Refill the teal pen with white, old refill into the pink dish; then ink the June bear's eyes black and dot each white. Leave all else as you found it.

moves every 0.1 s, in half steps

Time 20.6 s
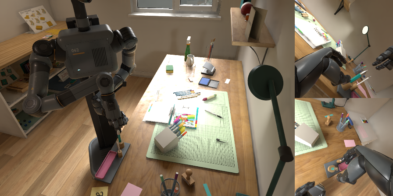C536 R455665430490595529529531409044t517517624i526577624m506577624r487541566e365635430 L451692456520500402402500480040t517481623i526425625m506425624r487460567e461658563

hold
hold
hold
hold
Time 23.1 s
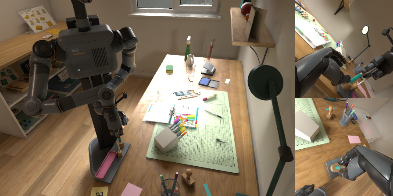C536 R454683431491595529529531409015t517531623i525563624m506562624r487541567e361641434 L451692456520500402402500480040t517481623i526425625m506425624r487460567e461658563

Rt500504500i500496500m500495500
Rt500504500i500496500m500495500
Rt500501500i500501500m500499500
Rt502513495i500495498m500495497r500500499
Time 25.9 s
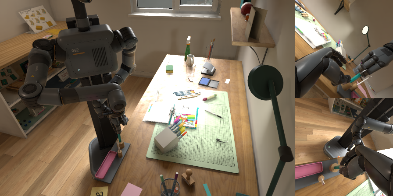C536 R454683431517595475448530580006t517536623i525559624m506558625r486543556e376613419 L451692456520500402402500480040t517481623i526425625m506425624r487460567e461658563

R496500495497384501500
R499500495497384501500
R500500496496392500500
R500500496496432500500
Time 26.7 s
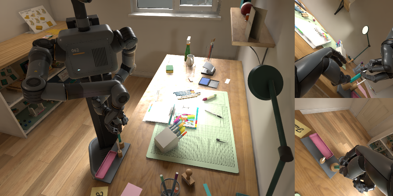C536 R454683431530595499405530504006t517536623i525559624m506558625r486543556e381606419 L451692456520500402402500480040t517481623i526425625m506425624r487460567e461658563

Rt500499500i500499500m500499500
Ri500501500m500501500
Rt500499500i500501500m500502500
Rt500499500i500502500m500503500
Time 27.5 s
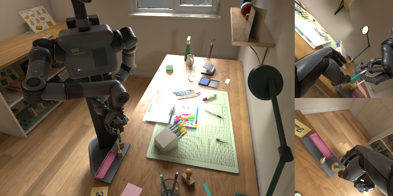C536 R454683431531595498405531504026t516526623i526570625m506568625r487542560e381606419 L451692456520500402402500480040t517481623i526425625m506425624r487460567e461658563

Ri500499500r500499506
R500500500500526500500
R501500503501572498500r500499503
R501500505501604498500e489520503
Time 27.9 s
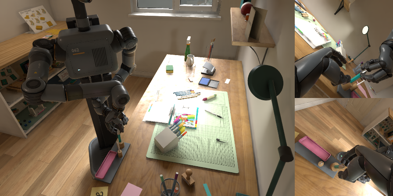C536 R454683431529595488412531537026t516525623i525568625m506568625r487541566e380608419 L451692456520500402402500480040t517481623i526425625m506425624r487460567e461658563

R502500504500614500500r500500501
R502500504502616501500
R503500502503616499500
R504500500501614498500
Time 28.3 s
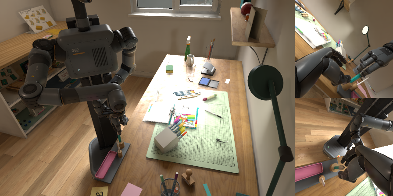C536 R454683431509595470472531591026t516525623i525568625m506568625r487541566e375613419 L451692456520500402402500480040t517481623i526425625m506425624r487460567e461658563

R504500500500614500500e460514501
R504500500501616498500
R505498499501616498500
R504500498501616498500
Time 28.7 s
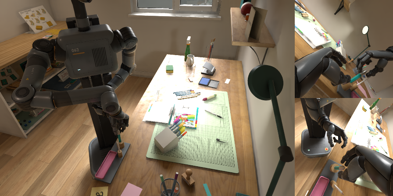C536 R455683431483595474551531580026t516525623i525568625m506568625r487541566e367617420 L451692456520500402402500480040t517481623i526425625m506425624r487460567e461658563

R504500498500614500500
R503500495501614498500
R503500495501614498500
R500500496500616500500
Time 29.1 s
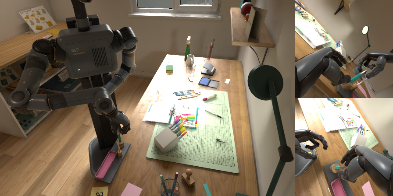C536 R455683431469595497594531513026t516525623i525568625m506568625r487541566e358623423 L451692456520500402402500480040t517481623i526425625m506425624r487460567e461658563

R499500495498616499500
R499500495498616499500
R498500496500614500500
R497500498500616500500
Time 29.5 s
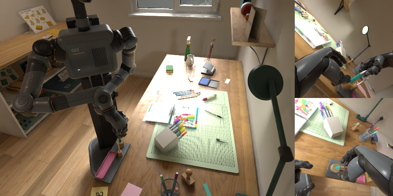C536 R455683431478595522570531436026t516525623i525568625m506568625r487541566e357632428 L451692456520500402402500480040t517481623i526425625m506425624r487460567e461658563

R497500498499616502500e526544527
R497500498499590502500
R498500499497542501500
hold
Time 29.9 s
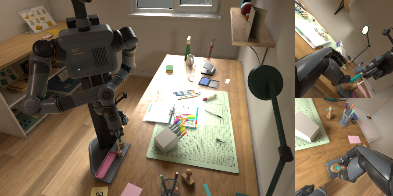C536 R455683431491595530529531409026t516525623i525568625m506568625r487541566e360639433 L451692456520500402402500480040t517481623i526425625m506425624r487460567e461658563

R499500502499500502500
hold
R500500500
Rt500504500i500495500m500494500
hold
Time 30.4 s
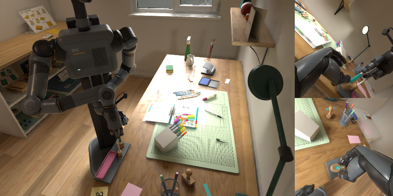C536 R455683431491595529529531409021t516527623i525565625m506565625r487541566e361639433 L451692456520500402402500480040t517481623i526425625m506425624r487460567e461658563

Rt500504500i500495500m500494500
Rt500504500i500495500m500494500
Ri500495500m500494500
Rt500504500i500495500m500494499
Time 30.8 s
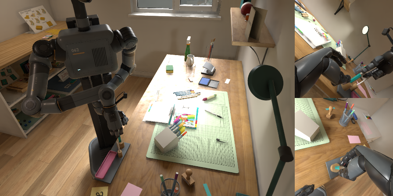C536 R455683431491595529529531409012t517531623i525560625m506559625r487541566e361639433 L451692456520500402402500480040t517481623i526425625m506425624r487460567e461658563

Rt500499500i499495500
Rt501506498i500497499m500496498
Rt502521493i499491496m500491495r500500498
Rt504533486i499486493m500486492r500500497
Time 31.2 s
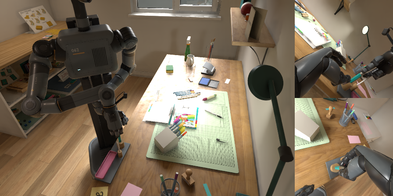C536 R455683430491595529529531409008t517533623i524557624m506557625r487541565e361639432 L451692456520500402402500480040t517481623i526425625m506425624r487460567e461658563

Rt504534484i499484493m500483491
Rt504532485r500500497
R501500503500474500500m500482490r500500497
R504500505502428501500t504530486
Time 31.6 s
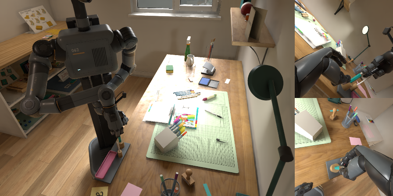C536 R455683430486595527542530415006t517535622i524558624m506557625r487541561e360638432 L451692456520500402402500480040t517481623i526425625m506425624r487460567e461658563

R504500505502396501500r500500497
R504500505503386499500e479450469
R503500507503384499500
R502500508500384500500t503530486r500501498
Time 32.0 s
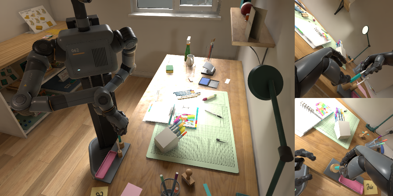C536 R455683431470595507592531476006t517535623i524558624m506557625r487541559e357628426 L451692456520500402402500480040t517481623i526425625m506425624r487460567e461658563

R500500507500384500500
R499500506502384501500
R497500505502386501500r500501499
R497500505502384501500
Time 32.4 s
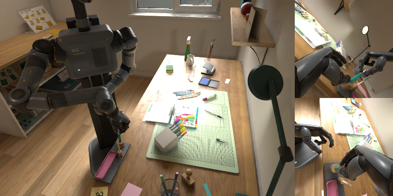C536 R455682431473595485583531546006t517535623i524557624m506557625r487542557e360619421 L451692456520500402402500480040t517481623i526425625m506425624r487460567e461658563

R495500504499384502500
R495500504499384502500
R495500501499384502500
R496500500499384502500
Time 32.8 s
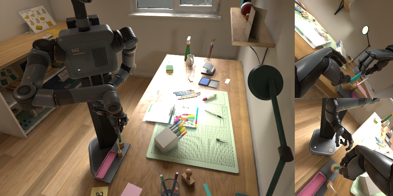C536 R454682431498595469508531595006t517535622i524557624m506557625r486542557e369615419 L451692456520500402402500480040t517481623i526425625m506425624r487460567e461658563

R494500499499384502500
R495500497499384502500
R496500495497386501500
R498500496497386501500e532474498
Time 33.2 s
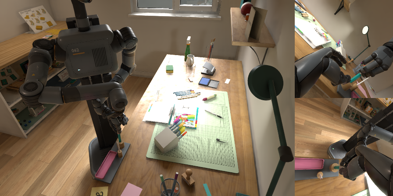C536 R454682431520595476440531574006t517535622i524557624m506557625r486542557e377611419 L451692456520500402402500480040t517481623i526425625m506425624r487460567e461658563

R499500495497384501500
R499500495497384501500
R500500496498410499500
R501502498498456499500
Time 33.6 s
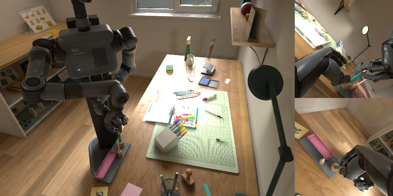C536 R454682431531595498405531509006t517535623i524557624m506557625r486542557e380606418 L451692456520500402402500480040t517481623i526425625m506425624r487460567e461658563

hold
hold
hold
Rt501516494i499492497m500490495
Rt500499500i500499500m500499500
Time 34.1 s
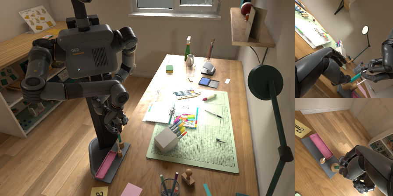C536 R454682431530595499405530503007t517534623i524558624m506557625r486542557e380606418 L451692456520500402402500480040t517481623i526425625m506425624r487460567e461658563

Ri500501500m500501500
Rt500499500i500501500m500502500
Rt500499500i500502500m500503500
Rt500498500i500503500m500504500
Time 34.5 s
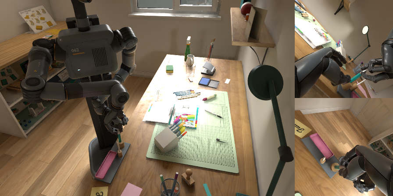C536 R454682431531595498405531504012t517532623i525560625m506559625r486542557e380606418 L451692456520500402402500480040t517481623i526425625m506425624r487460567e461658563

Rt500492500i501509500m500510500r500499504
Ri501510500r500498506
Rt500496501i501506500r500498507
Ri500501500r500499505
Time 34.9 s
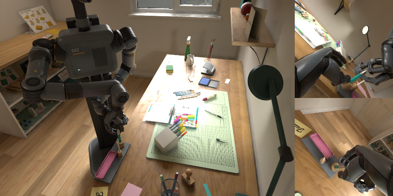C536 R454683431531595498405531504028t517525623i526569625m506568625r487540563e380606418 L451692456520500402402500480040t517481623i526425625m506425624r487460567e461658563

R502498501500526500500r500500504
R501498503500572500500
R501500505503604499500e493520503
R502502504503614499500
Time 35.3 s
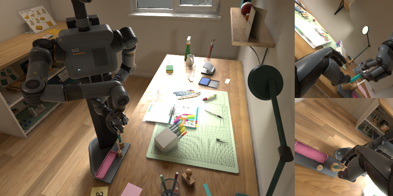C536 R454682431526595482422531554027t517525624i525568625m506569625r487540566e379609419 L451692456520500402402500480040t517481623i526425625m506425624r487460567e461658563

R503500502500616500500m500499500
R503500502500616500500
R503500502501616498500e465516500
R504500500501616498500
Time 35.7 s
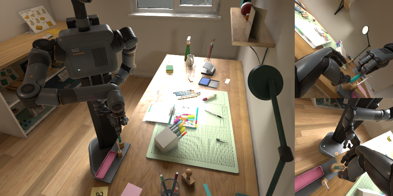C536 R454683431506595469482532593026t517525624i525568625m506568625r487540566e374613419 L451692456520500402402500480040t517481623i526425625m506425624r487460567e461658563

R505498499503614499500
R505500499503614499500
R504500498501616498500
R502500497500616500500
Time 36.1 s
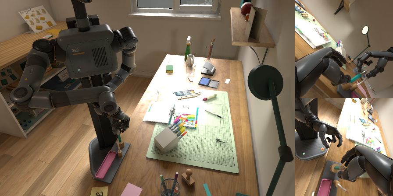C536 R455682431480595476560531574026t517525624i525568625m506568625r487540566e364617420 L451692456520500402402500480040t517481623i526425625m506425624r487460567e461658563

R502500497500614500500
R502500497499614497500
R500500496499616497500
R500500496500616500500
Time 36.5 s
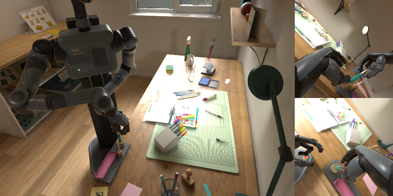C536 R455682431469595503595531492026t517525624i525568625m506568625r487540566e357623423 L451692456520500402402500480040t517481623i526425625m506425624r487460567e461658563

R499500495500614500500
R498500496500616500500
R497500498500616500500
R495500497499614502500e524542526
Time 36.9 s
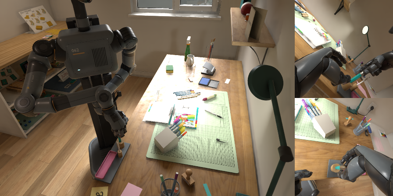C536 R455682431483595527554532422026t517525624i525568625m506568625r487540566e357633429 L451692456520500402402500480040t517481623i526425625m506425624r487460567e461658563

R495500497497588501500
R498500499497544501500
hold
hold
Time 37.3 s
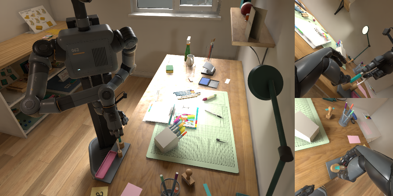C536 R455682430491595529529531409026t517525624i525568625m506568625r487540566e360638432 L451692456520500402402500480040t517481623i526425625m506425624r487460567e461658563

hold
Rt500506500i500495500m500494500
hold
Rt500506500i500495500m500494500
Rt500506500i500495500m500494500
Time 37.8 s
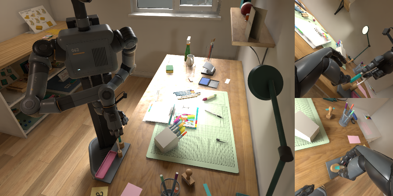C536 R455682431491595529529531409015t517531624i525564625m506562625r487540566e361637432 L451692456520500402402500480040t517481623i526425625m506425624r487460567e461658563

Rt500505500i500495500m500494500
Rt500506499i500495500m500494499
Rt500508498i500497499m500496498
Rt502521492i499491497m500491495r500500498
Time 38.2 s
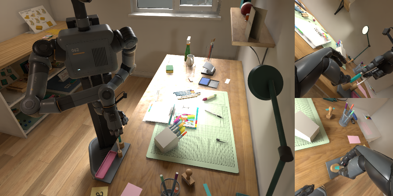C536 R455682431491595529529531409009t517533624i525560625m506558625r487540566e361637432 L451692456520500402402500480040t517481623i526425625m506425624r487460567e461658563

R502502501500474500500t504533485i499485494m500486492r500500497
R503500502500428500500t505535483i499482493m500484491
R504500505500396500500i498481492m500483491r500500497
R504500505500386500500r500500497e483450471
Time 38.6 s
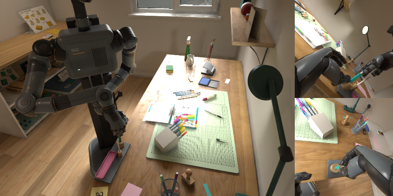C536 R455682431479595522566531431006t516536623i525560625m506557625r487540563e357632428 L451692456520500402402500480040t517481623i526425625m506425624r487460567e461658562

R503500507501384503500
R501502505501384503500r500500497
R501502505500384500500t506533483i498479491m500492495
R499500506500384500500
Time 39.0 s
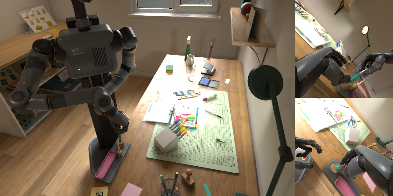C536 R455682431469595497595531507002t516537623i525561625m506551622r487541559e358622422 L451692456520500402402500480040t517481623i526425625m506425624r487460567e461658562

R497502505500384500500m500493496r500501498
R497502505500384500500
R497502505499384502500
R495502504499386502500r500501499
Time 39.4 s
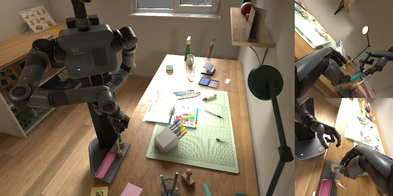C536 R455682431482595475556531577002t515538623i525561625m506552622r487541558e365615419 L451692456520500402402500480040t517481623i526425625m506425624r487460567e461658563

R495502504499384502500
R495502501499384502500
R493502500499384502500
R494502499499384502500t509532484i498478490r500501499
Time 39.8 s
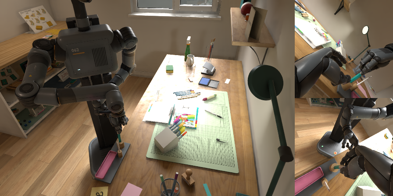C536 R454682431508595470477531592002t514538623i525561625m506552622r486542557e374612419 L451692456520500402402500480040t517481623i526425625m506425624r487460567e461658563

R495502497497384501500
R496502495497384501500e527476498
R496502495497384501500i498477490m500494497
R499502495497384501500m500498500
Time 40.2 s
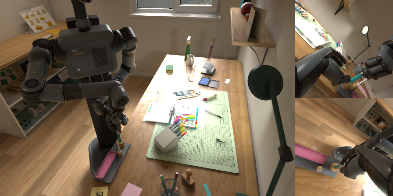C536 R454682431528595487415531542000t516538623i525562625m506547620r486543556e379607418 L451692456520500402402500480040t517481623i526425625m506425624r487460567e461658563

R500502496497410501500
R499504497497456501500
Ri498475489m500500501
hold
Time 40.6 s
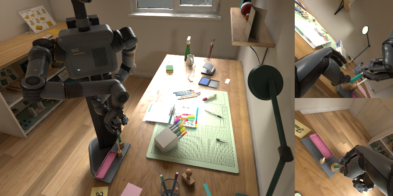C536 R454682431531595499405531504000t516539623i525562625m506547621r486543556e381605418 L451692456520500402402500480040t517481623i526425625m506425624r487460567e461658563

R501504498500500500500
Rt508532483m500502501
hold
Rt504517493i499487495m500501500
Rt500499500i500499500m500499500
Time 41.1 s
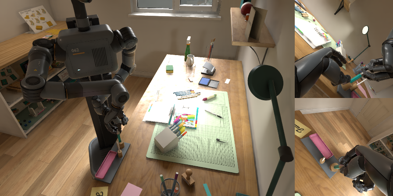C536 R454682431530595499405530504000t516539623i525562625m506548621r486543556e381605418 L451692456520500402402500480040t517481623i526425625m506425624r487460567e461658563

Rt500499500i500501500m500501500
Rt500499500i500501500m500502501
R501502498t500499500i500502500m500504501
Rt500498500i500502500m500504501
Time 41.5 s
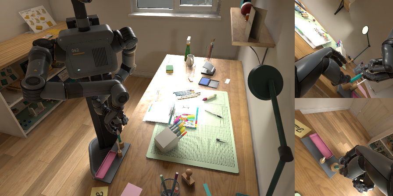C536 R454682431530595499405530504005t516535623i525565625m506549621r486543556e381605418 L451692456520500402402500480040t517481623i526425625m506425624r487460567e461658563

Rt500491500i501507499m500516502r500498504
Rt501490500i501509499m500520503r500499505
Rt501493500i500505499m500514502r500499505
Ri500499500m500506501r500499506
